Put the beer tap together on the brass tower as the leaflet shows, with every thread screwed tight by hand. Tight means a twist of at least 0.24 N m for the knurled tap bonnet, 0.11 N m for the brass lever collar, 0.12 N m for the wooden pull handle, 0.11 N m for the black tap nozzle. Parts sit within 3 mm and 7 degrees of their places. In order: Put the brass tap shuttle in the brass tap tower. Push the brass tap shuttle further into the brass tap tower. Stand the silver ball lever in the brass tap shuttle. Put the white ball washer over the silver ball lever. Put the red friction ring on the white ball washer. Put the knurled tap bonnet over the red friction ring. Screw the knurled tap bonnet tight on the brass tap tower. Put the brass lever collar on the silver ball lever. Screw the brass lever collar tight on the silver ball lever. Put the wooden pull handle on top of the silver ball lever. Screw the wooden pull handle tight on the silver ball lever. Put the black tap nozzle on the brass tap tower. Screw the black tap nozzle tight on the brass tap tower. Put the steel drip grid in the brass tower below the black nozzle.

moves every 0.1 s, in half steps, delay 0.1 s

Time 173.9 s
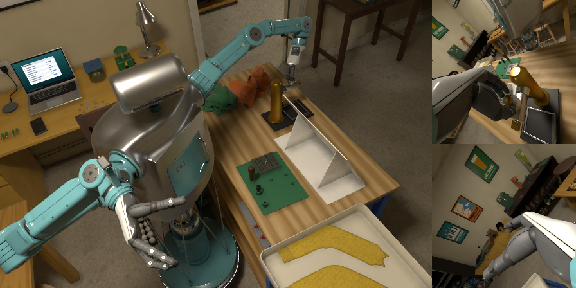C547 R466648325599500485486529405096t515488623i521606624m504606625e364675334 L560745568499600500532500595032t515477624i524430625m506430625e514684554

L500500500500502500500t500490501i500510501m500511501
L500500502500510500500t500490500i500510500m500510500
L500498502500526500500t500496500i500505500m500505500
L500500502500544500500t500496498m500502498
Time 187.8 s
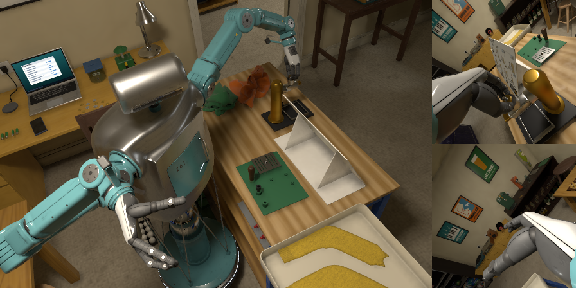C547 R466648325599500485486529405096t515488623i521606624m504606625e364675334 L560745568500600500470500596014t516467624i523438625m506438624e505665555

L504500498500584500500
L502498500500572500500t499481493
L502498500500566500500
L502498500500566500500
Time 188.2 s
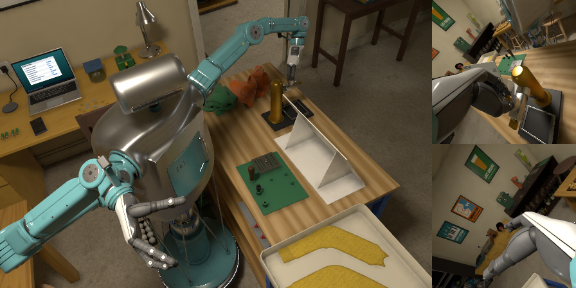C547 R466648325599500485486529405096t515488623i521606624m504606625e364675334 L560745568500600501527499596013t517466624i523438625m506439625e513680554

L502500498500570500500
L502500498498574500500
L502500498498580500500t498483493i499509497
L500500496500592500500
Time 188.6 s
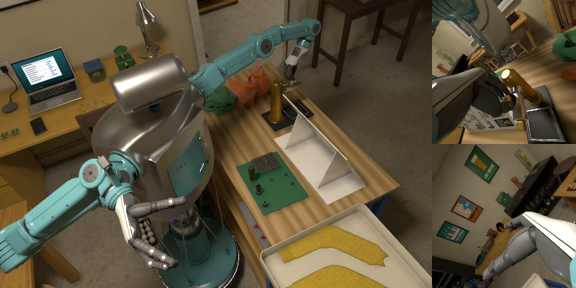C547 R466648325599500485486529405096t515488623i521606624m504606625e364675334 L560745568500600500572500570013t517466623i523438625m506438625e523689546

L500500496500604500500
L500498496500610500500
L500498496500610500500
L500498498500610500500
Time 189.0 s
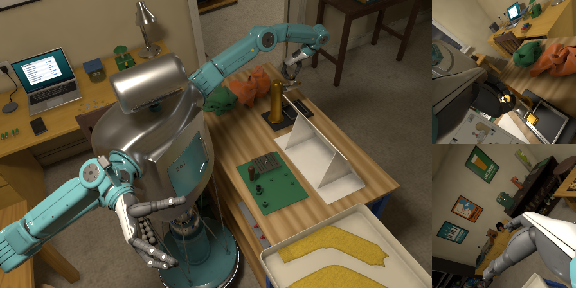C547 R466648325599500485486529405096t515488623i521606624m504606625e364675334 L561745568500600500600500502013t516467623i523439624m506438625e525678540

L498498498500610500500
L498500496500612500500
L498500498500612500500
L496498498500610498500
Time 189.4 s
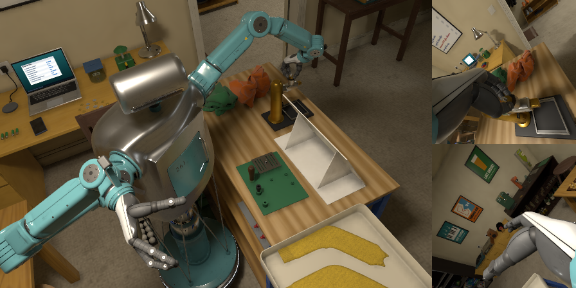C547 R466648325599500485486529405096t515488623i521606624m504606625e364675334 L561745568499600500570501429013t515467623i523439624m506438625e519662538

L496498498498610498500
L496500500498610500500i499507498
L496500500500610500500e429464533
L496500500500610500500
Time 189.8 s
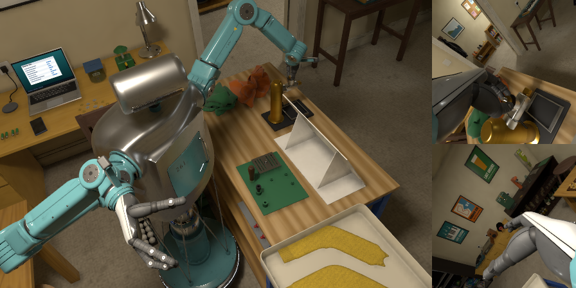C547 R466648324599500485486529405096t515488623i521606624m504606625e364675334 L561745567499600501497500400013t515467623i523440624m506439625e508649541

L496500500498600500500
L496500500498572500500
L496500500498542500500
L496500500498520500500
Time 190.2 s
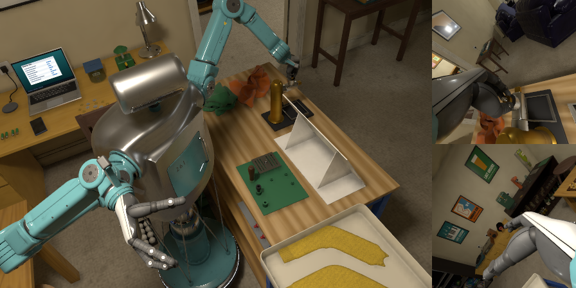C547 R466648325599500485486529405096t515488623i521606624m504606625e364675334 L560745567499600501439500420013t515467623i523440624m506439625e495645547

hold
hold
L498500502t499484495i499506498m500507497
L498500502498496500500t499493498i500502499m500503499
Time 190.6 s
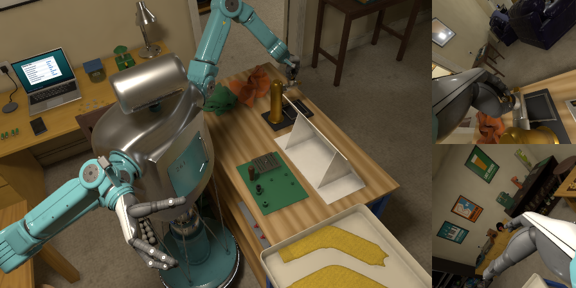C547 R466648325599500485486529405096t515488623i521606624m504606625e364675334 L560745567499600501435500424013t515467623i523440624m506439625e494645547

L498500502498492500500t500501500i500499500m500499500
L498500500500486498500i500499500m500499500
L498500500500468498500t500501500i500498500m500498500
L498500500498448500500t500501500i500498500m500498500
